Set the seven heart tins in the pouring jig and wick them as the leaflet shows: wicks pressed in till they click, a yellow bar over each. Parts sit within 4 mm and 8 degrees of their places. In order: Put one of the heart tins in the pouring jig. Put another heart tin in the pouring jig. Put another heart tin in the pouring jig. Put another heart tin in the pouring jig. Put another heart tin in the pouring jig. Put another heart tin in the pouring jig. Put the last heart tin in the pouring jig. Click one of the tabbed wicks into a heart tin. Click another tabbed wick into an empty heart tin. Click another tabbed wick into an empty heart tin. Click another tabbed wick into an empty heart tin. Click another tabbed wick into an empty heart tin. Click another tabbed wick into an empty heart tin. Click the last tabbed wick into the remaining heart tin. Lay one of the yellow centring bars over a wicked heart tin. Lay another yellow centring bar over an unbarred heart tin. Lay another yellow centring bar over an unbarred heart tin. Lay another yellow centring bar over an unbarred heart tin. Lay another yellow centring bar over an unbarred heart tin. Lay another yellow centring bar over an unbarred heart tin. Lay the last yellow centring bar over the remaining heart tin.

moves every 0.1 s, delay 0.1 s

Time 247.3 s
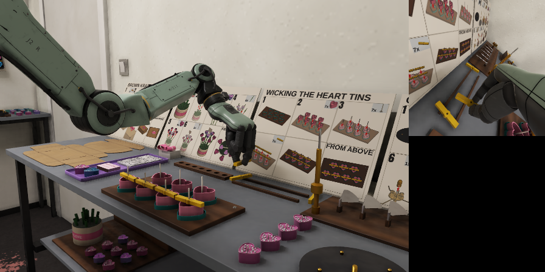C511 R524563492507600496575492434000t519543649i521569651m508553577r487550569e436527451

R480493495499483500500m500501499r500501499
R480493495499482500500
R480494495500482500500
R479494494500483500500
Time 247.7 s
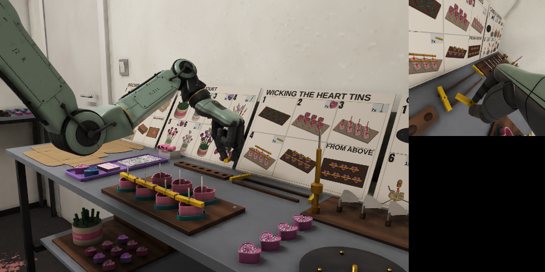C511 R515560490508600497590491457000t519543649i521569651m508554576r487551568e427536443

R479494494500483500500
R479494495500483500500
R479495495500483501500
R479496494500483501500
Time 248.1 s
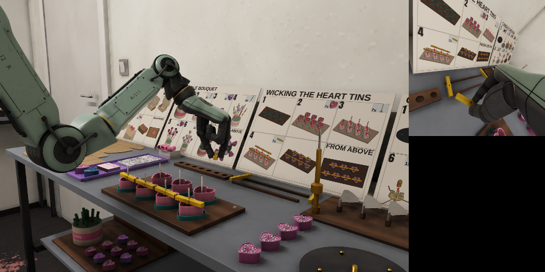C511 R506557488509600499598491482000t519543649i521569651m508554576r487551568e419543434

R479497494500483500500
R477498495500483500500
R476499496500483501500
R477500497501483501500
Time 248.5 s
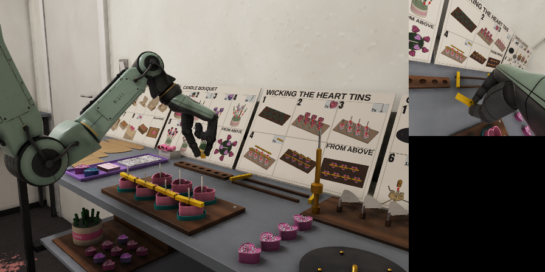C511 R496556486509600501599491508000t519543649i521569651m508554576r487551568e411547426

R478500497501483501500
R477501496500482501500
R476501495500483500500
R476501496500484500500
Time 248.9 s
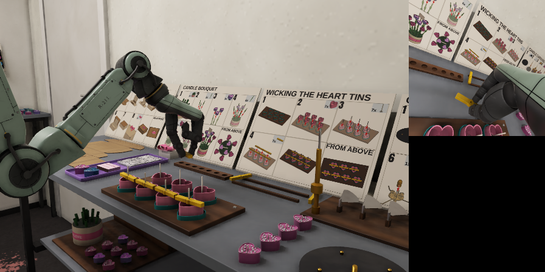C511 R486556485508600504593491534000t519543649i521569651m508554576r487551568e405550418

R478501497500486501500
R482501497500487501500
R485501496500488501500
R488500498500490500500
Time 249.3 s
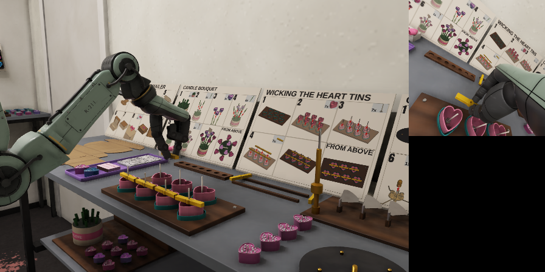C511 R477556483507600505583491554000t519543649i521569651m508554576r487551568e399552412

R491501499500492500500
R493504500500494501500
R494507499
R496507499
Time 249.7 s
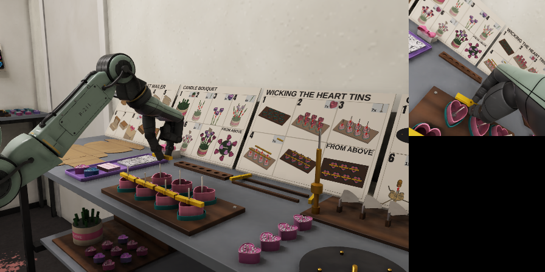C511 R472557483506600506576491565000t519543649i521569651m508554576r487551568e397552410

R499506500
hold
hold
R500500500
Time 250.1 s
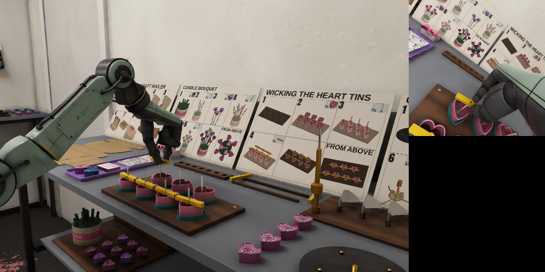C511 R471559483506600506575492565000t519543649i521569651m508554576r487551568e395552408

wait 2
R500501500500502500500
R499503500500503500500
R499505500
R500505499
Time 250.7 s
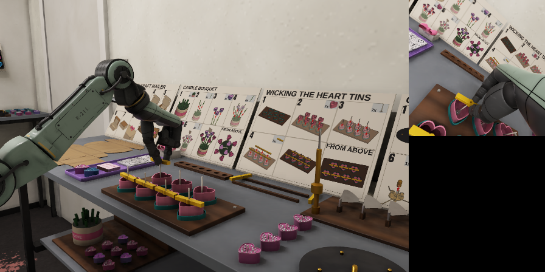C511 R471560483506600506577492563000t519543649i521569651m508554576r487551568e395552408

R501504499
R500504500
R500504501
R500504500
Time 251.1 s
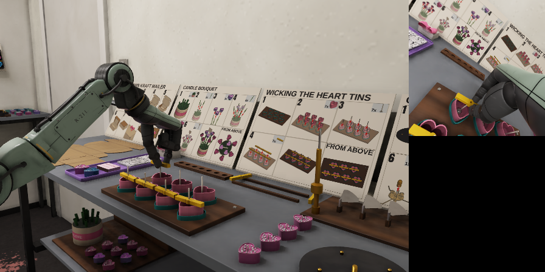C511 R471562483506600506577492563000t519543649i521569651m508554576r487551568e394552407

R500505500
R500505500
R501505500
R501505500
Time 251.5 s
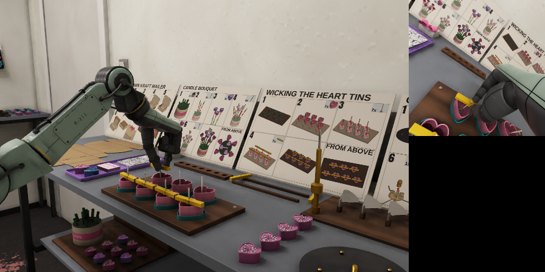C511 R471564483506600506577492563000t519543649i521569651m508554576r487551568e393553406

R500505500
R500505500
R500505500
R500505499
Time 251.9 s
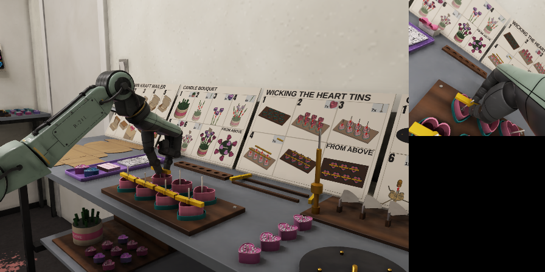C511 R471566483506600506577492563000t519543649i521569651m508554576r487551568e392553406

R499504499
R499502500t502509497
R500501501
hold
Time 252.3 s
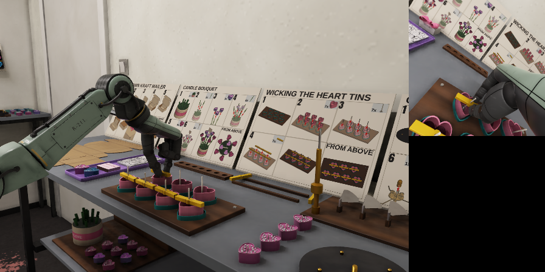C511 R471568483506600506577492563000t519543649i521569651m508554576r487551568e391553405

R500500500
hold
Rt501507498i501493498
Rt500502499i500498499
Rt500499500i500501500
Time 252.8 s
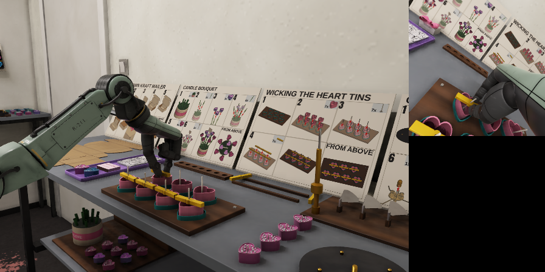C511 R471568483506600506577492563000t520543649i521569651m508554576r487551568e391553405

hold
Rt500499500i500501500
Ri500501500
Rt500497500i499503500
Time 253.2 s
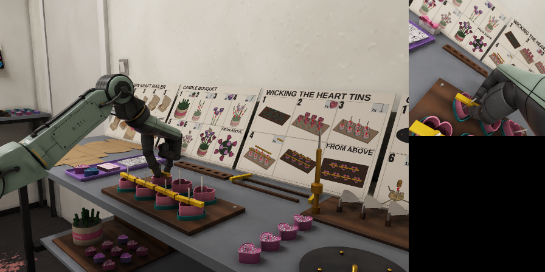C511 R471568483506600506577492563002t519541649i521571651m508554576r487551568e391553405

Rt500495500i499506500m500499503r500499503
Rt500496500i499504500m500498505r500497507
Rt500498500m500499509r500497508
Rr500498508
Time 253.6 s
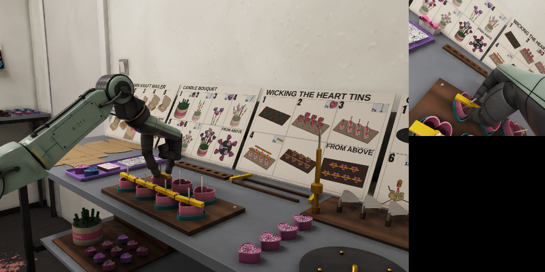C511 R471568483506600506577492563008t519537649i521576651m508552580r487549572e391553405

Rm500501505r500500505
Ri500499499m500500503r500500503
Rm500500503r500500502
hold
R500499500m500500502
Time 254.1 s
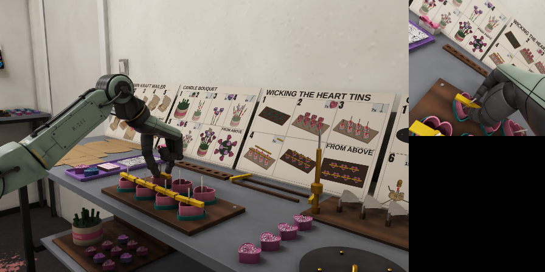C511 R471568483506600506577492563008t519537649i521575650m508552587r487548579e391553405

R500494500m500500502
R500488499
R500481499
R500477500500501500500
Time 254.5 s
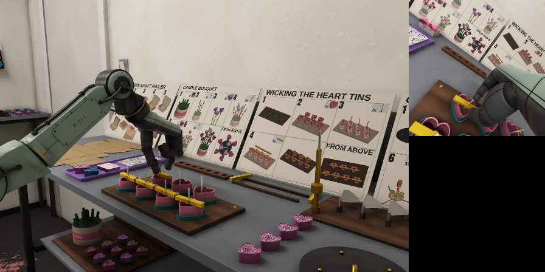C511 R471564482506600506577492563008t519537649i521575650m508552590r487548580e392553405

R505479501500505500500
R510486502500510500500
R514493504500514500500
R516499504500516500500t500502500i500499500
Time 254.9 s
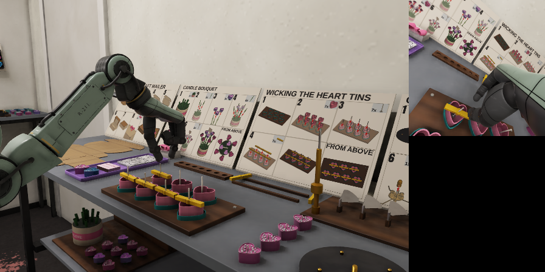C511 R474557483507600506584491554008t519537649i521575650m508552590r487548580e397552410

R516500504500517500500t500503500i500498500
R515500504500517500500t501507499i501495499m500500497r500501497
R516500504500517500500t500501500i500501500m499500500r500501500
R517499505500517500500i500501500r500500501
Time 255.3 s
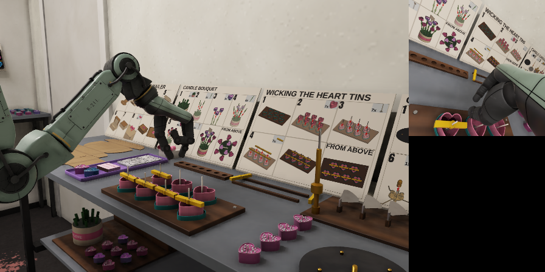C511 R481557484507600504595492531002t520541648i521572649m508553588r487549578e401551416

R517499505499517499500m500500502
R517500505499517499500
R516500505500517500500
R516500505500517500500
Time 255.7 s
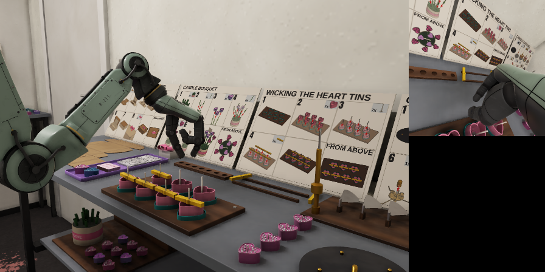C511 R489557486508600502600492505004t519539649i521573650m508552590r487548580e407549423

R516501505500517500500
R516501506500517500500
R515501506499517500500
R515501505499517499500
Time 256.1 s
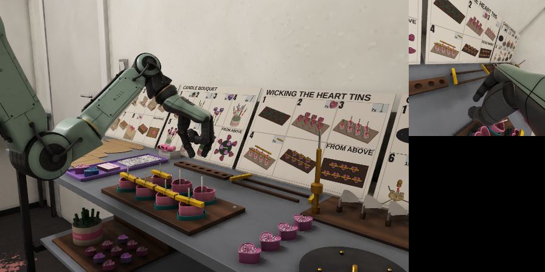C511 R496557488508600500597492479005t519539649i521574650m508553590r487548580e413546432

R516502506500517499500
R518503507500517500500
R522504509500517500500
R525505511500517500500
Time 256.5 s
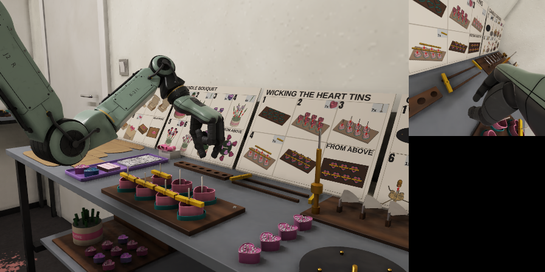C511 R503558490508600497588492454005t519539649i521574650m508553590r487548580e420540441

R526506513500517500500
R525507513500517500500
R523508512500517500500
R521508511500516499500
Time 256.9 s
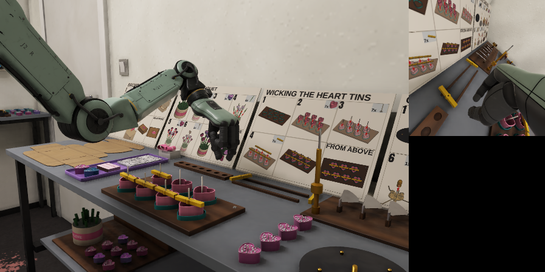C511 R514562496506600495573492432005t519539649i521574650m508553590r487548580e430530452

R519507510500514499500
R517506509501513500500
R514506508501512500500
R510509506500509500500
